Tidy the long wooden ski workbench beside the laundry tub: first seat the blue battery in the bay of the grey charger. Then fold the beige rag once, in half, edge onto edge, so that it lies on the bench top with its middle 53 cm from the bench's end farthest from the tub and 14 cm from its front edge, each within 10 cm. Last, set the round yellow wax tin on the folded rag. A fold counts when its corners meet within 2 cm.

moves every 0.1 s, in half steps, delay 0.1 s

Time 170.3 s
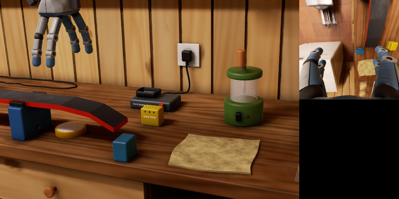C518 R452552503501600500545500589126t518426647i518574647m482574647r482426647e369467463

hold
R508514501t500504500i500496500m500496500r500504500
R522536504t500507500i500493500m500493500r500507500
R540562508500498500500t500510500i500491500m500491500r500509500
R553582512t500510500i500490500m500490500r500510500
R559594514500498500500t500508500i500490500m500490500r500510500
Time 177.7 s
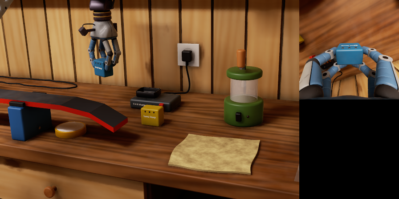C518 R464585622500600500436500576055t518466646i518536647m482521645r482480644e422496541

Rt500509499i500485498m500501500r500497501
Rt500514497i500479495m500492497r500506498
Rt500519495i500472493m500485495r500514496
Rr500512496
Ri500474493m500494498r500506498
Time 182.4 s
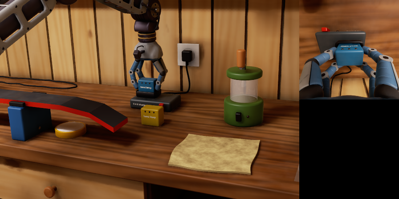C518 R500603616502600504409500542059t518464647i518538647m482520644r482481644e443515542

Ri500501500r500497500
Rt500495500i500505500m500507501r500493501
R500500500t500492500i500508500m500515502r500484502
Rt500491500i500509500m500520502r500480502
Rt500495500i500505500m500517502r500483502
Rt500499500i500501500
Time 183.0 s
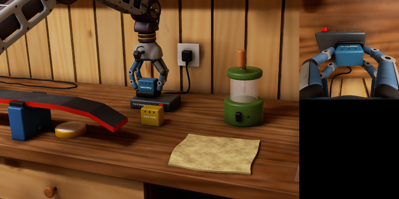C518 R500603616502600504409500542077t518454647i518547647m482539646r482461646e443515542

Rt500502500
R500484500i500498500r500498500
R500458500i500497500
R501428494
R504412485
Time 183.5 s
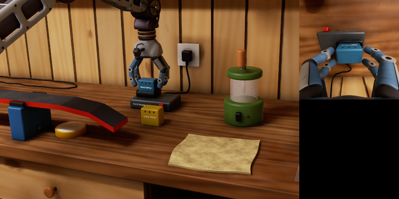C518 R500595616502600504409500542073t518456647i518545647m482543647r482456647e442511541

R510426456
R519460420498498501500
R524486392
R526496385497498502500
R525500384
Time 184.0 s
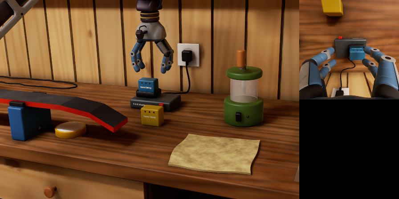C518 R505585595501600503409500541072t518456647i518544647m482543647r482456647e442496527

R526504385496498501500
R525502384
R525508387498498501500
R526510385498498501500
R526516388
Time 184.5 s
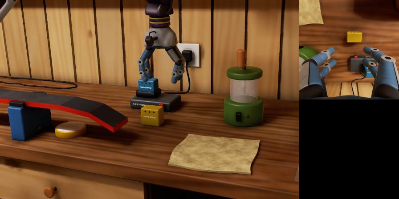C518 R511587565500600502408500539072t518456647i518544647m482543647r482456647e443486512

R525520387497498500500
R525522387
R526526388498496501500
R524528389
R523532395
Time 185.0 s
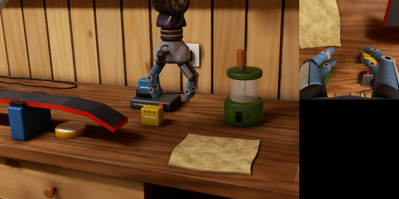C518 R518593536500600501407499537072t518456647i518544647m482543647r482456647e446482499

R520528404499498498500
R516526427
R512516447
R508512470
R504506482
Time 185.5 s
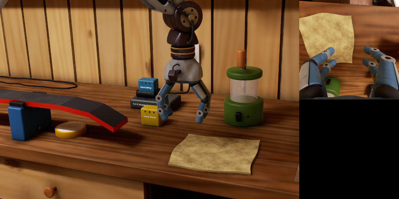C518 R522598519500600501407500536072t518456647i518544647m482543647r482456647e449482491

R501504492498500501500
R500500497
hold
hold
R500504500
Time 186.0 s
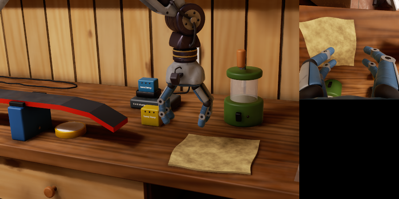C518 R522599517500600500407500536072t518456647i518544647m482543647r482456647e449482491

R498522504500500497500t500504500i500497500m500496500r500504500
R497544507499498496500t500507500i500493500m500495500r500505500
R497564510498498494500t500505500i500490500r500505500
R497570510497498495500t500505500i500495500m500495500r500505500
R497562507498500497500t500505500i500496500m500495500r500505500
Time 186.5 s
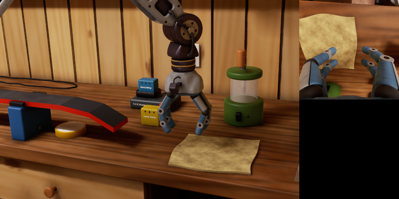C518 R522611519503600499406503535058t518462647i518536647m482538647r482462647e453486494

R498546504t500503499i500495499m500495499
R500534500t500511498i500482496m500484497r500516497
R500528500t500501500i500499500m500499500r500501500
R500518500t500498501i500504501
Ri500510502m500507502
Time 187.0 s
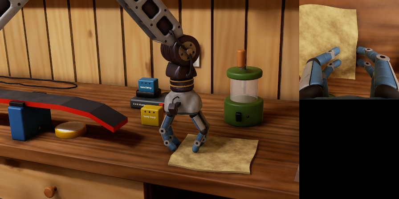C518 R522618519504600499407505535041t518470646i518527645m482528645r482470645e456490496

R497512500t500495501i500510502m500508502r500494502
Rt500495501i500510502m500509502r500494502
Rt500495501i500511502m500510502r500493502
Rt500503500i500499501m500499501r500502501
R497510500t500505500i500496501m500496501r500504501
hold
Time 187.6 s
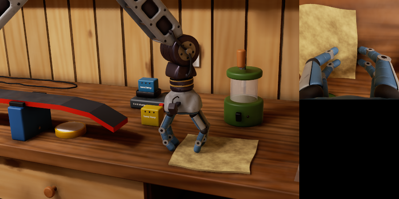C518 R522618520504600499406504535046t518468647i518530646m482530646r482468647e456489496

Rt500505500i500495500m500495500r500505500
R499510498t500505500i500495500m500495500r500505500
Rt500505500i500495500m500494500r500505500
Rt500505500i500495500m500495500r500505500
Rt500505500i500495500m500495500r500505500
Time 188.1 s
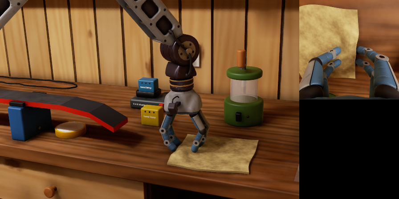C518 R522618519505600499407505535035t518474647i518525647m482524647r482471647e456489496

Rt500505500i500495500m500495500r500505500
Rt500505500i500495500m500495500r500505500
Rt500506500i500495500m500495500r500505500
Rt500506500i500495500m500495500r500505500
Rt500506500i500495500m500495500r500505500
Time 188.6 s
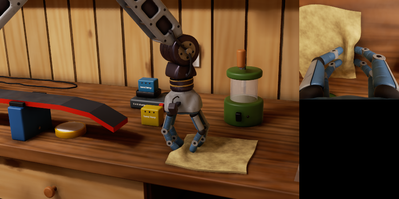C518 R522618519505600498407505535024t518479647i518519647m482518647r482473647e456489496

Rt500500499i500495500m500494500r500505500
Ri500495500m500494500r500505500
Ri500494500m500494500r500505500
Ri500494500m500494499r500500501
Rt500499500i500494499m500493499
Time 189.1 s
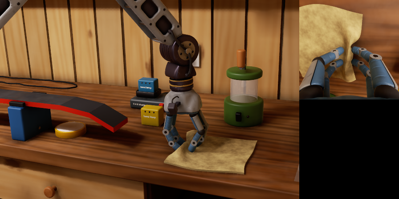C518 R522618519505600499406505535015t518480646i518511647m482511647r482476646e456489496

Ri500494499m500493499r500499500
Ri500494500m500494500
Rm500494499
Rt500499501i500495500m500493500r500499501
R499502498i500497498m500496498r500501500
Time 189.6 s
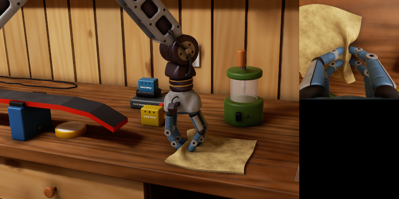C518 R522618520505600499406505535010t518479646i518505647m482505647r482475646e456489496

R502488499t500504499i500493496m500492496r500507499
R504476499t500509497i500488494m500488493r500512497
R506468498500500500500t500509497i500488494m500489494r500513497
R504476499
R502488499t500508498
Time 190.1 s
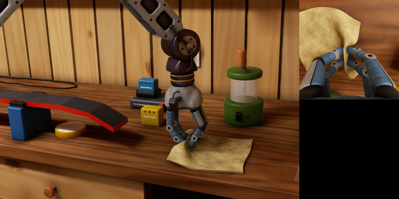C518 R522613519504600498406505535004t518481646i518501645m482499644r482480645e454487495

hold
Ri500489495
Rt500509497m500490495r500510497
hold
R504494499501500504500i500488494r500511497
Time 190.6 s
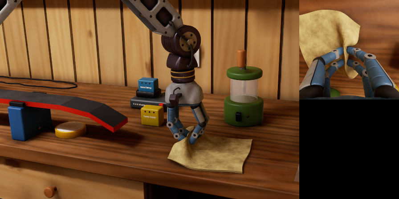C518 R522612519504600498406504535004t518481646i518501645m482499645r482480645e454487494

R510484497505498511500
R521474492507498517500
R532468487507498524500
R544470483510498527500
R553478482509498526500
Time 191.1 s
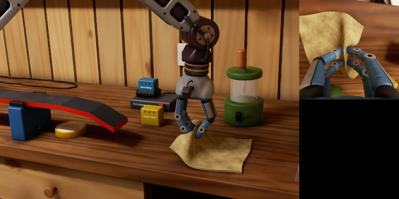C518 R528606517488599504407487533004t518481646i518501646m482499645r482480646e460492491

R556488479508498521500
R558498478506498515500m500489495
R554508479505498507500
R546520482500498497500
R535530487496498488500
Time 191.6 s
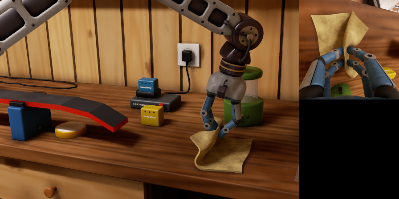C518 R542606512478597508408476531004t518481646i518501646m482499645r482480646e472506487

R525536490493498480500
R515536494493498476500
R509534496493500476500
R504530499493500480500
R500526500494500485500
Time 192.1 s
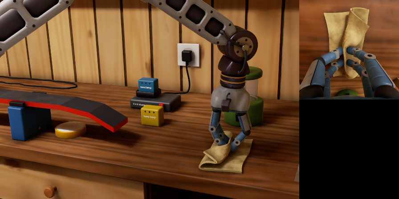C518 R547616510496600501405496531003t518481646i518501645m482499645r482480646e471504489

R498518501495500489500
R500508500498500494500
hold
hold
hold
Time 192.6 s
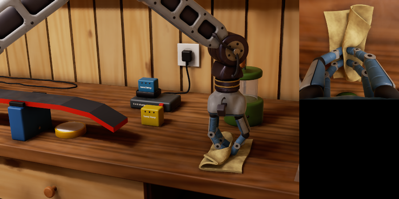C518 R547616510500600500405500531003t518481646i518501645m482498645r482480646e470503490

R506506498t500506498i500493496m500495497r500508497
R514506495t500494500i500513502m500515502r500496500
R519506492t500480501i500535503m500537503r500481501
R519506492t500476501i500540502m500543502r500476501
R511506495t500482500i500540499m500541499
R506508498i500533497m500532497
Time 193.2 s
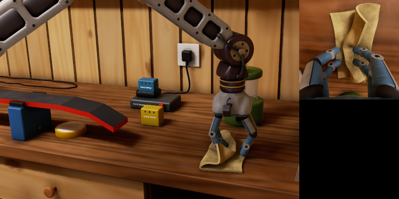C518 R551616508500600500405500531059t518458647i518534647m482535647r482460647e472505489

R504506499i500525497m500524497
R504506499i500517497m500515498
R503504498i500509499m500508499
R505502497i500503500m500501500
R506502498i500498501m500497501
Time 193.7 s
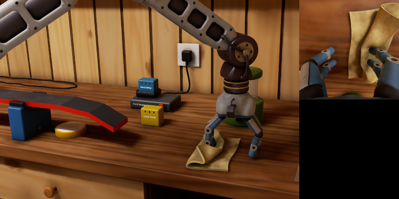C518 R552617508500600500405500531085t518456647i518558644m482558644r482456647e473507489

R506504498i500495502m500494502
R506502498i500492502m500491502
R508502497i500490503m500490503
R508504497i500489502m500489502
R508504497i500489502m500490502
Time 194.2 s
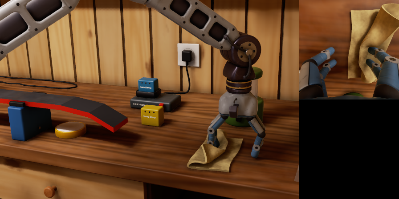C518 R553617508500600500405499531079t518456647i518551646m482551646r482456647e473508488

R508504497i500489501m500490501
R509502496i500490501m500491501
R511490495i500491500m500492500
R513476493
R514458495
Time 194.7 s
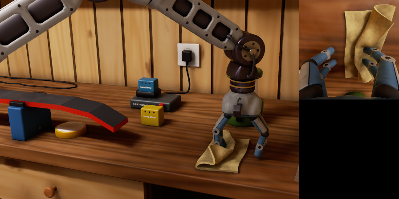C518 R556614507500600500405500531068t518456647i518540647m482540647r482456647e474509488

R514448495i500502500m500502500
R510452497i500505500m500504500
R508466497m500504500
R504480499
hold
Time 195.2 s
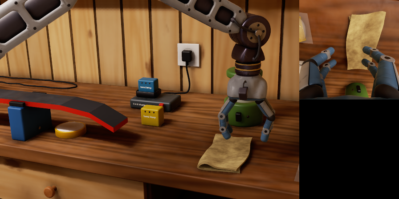C518 R558605506500600500405500531071t518456647i518543647m482543647r482456647e472506487

Rm500501500
hold
R497500502500502500500t500499500i500502500m500502500r500498500
R480492514500508500500t500495500i500506500m500506500r500495500
R461480528500518500500t500492500i500509500m500509500r500491500
R440470543500528500500t500490500i500511500m500511500r500489500
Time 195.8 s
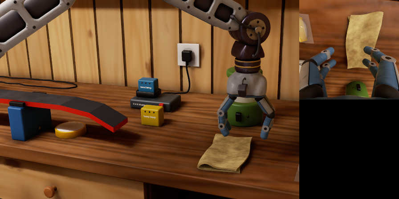C518 R555603508500600500406500535078t518453647i518547647m482547647r482453647e470502488

R427468552500534500500t500489500i500511500m500511500r500489500
R420470560500536500500t500488500i500511500m500511500r500489500
R418472561498538501500t500490500i500511500m500511500r500489500
R418476561500538503500t500490500i500511500m500511500r500489500
R418480561501538502500t500489500i500511500m500511500r500489500
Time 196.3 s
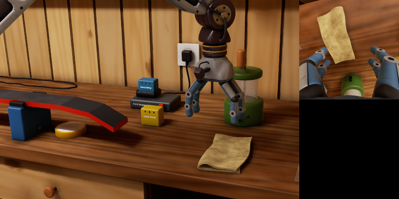C518 R536595522501600500422501562113t518435647i518564647m482564647r482436647e456488494

R419486563501538502500t500493500m500508499
R418490564500538500500t500496500i500504500r500496500
R418494564500538500500m500501500
R418496564501538502500
R421498564500538503500
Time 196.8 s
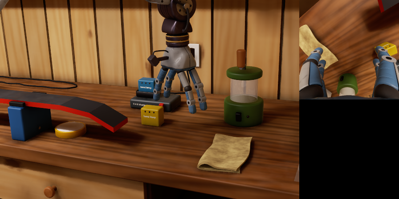C518 R513593540501600500450500587126t518426647i518574647m482574647r482426647e443480500

R421498564498538501500
R421500564500538500500
R421500564501538502500
R421500564501538502500
R419500565500538500500
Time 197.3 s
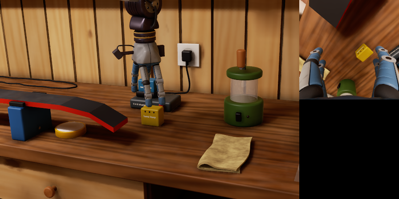C518 R492593557500600500482500598126t518426647i518574647m482574647r482426647e432477507

R419500565500538500500
R419502565501538502500
R419502563501538502500
R418508561500538500500
R415520556500538500500
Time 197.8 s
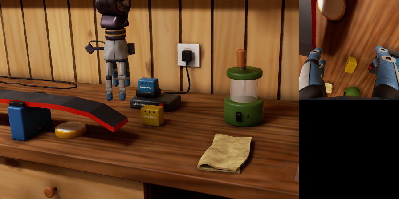C518 R471593574500600500517500599126t518426647i518574647m482574647r482426647e423475514

R416532551500538500500
R425544536501532502500
R438554520501526502500
R459548507501516502500
R476536500500508500500
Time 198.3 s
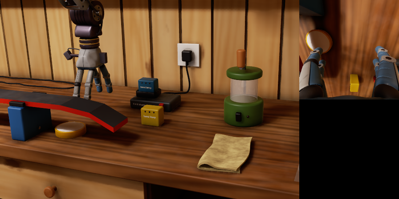C518 R454603582500600500541500591126t518426647i518574647m482574647r482426647e418478522

R489522498
R495512496500502500500
hold
hold
R500500500
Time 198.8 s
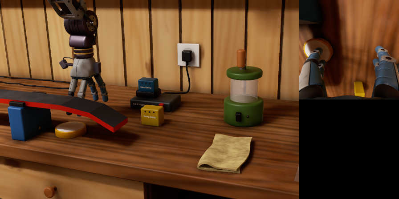C518 R452607581500600500543500590126t518426647i518574647m482574647r482426647e418479523

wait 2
Rt500499499i500501499m500502499r500499499
Rt500491495i500509495m500509495r500491495
Rt500482488i500519489m500519489r500481489
Rt500476483i500524485m500524485r500476485
Rt500482485i500520486m500520486r500480486
hold
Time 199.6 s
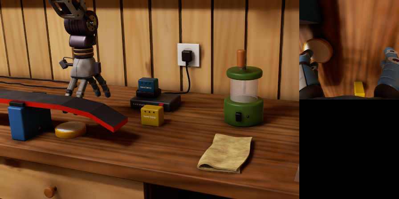C518 R452607581500600500543500590126t518400628i518599631m482599631r482401631e418479523

hold
hold
hold
R496520488
R491538474498500501500
R488548467497500502500
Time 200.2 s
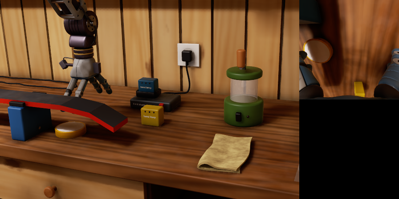C518 R451611579500600499543501590126t518399627i518602629m482602628r482398629e418479524

R486542463
R486530463498500501500
R486516466
R489512474
R490514480
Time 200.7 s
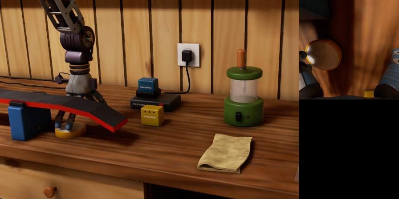C518 R448618571499600498543502590126t518399627i518602629m482602628r482398629e419480524

R495518489
R498520497
R503516508
R508508519502500499500
R513504528503500498500
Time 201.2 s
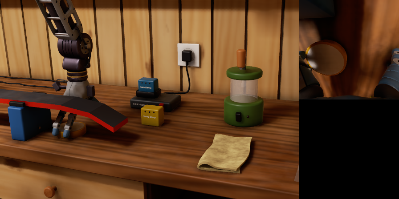C518 R448622571499600498543502590126t518399627i518602629m482602628r482397628e420482526

R515502531503500498500
R518500536
R519500540r500501501
R520502545
R521502546
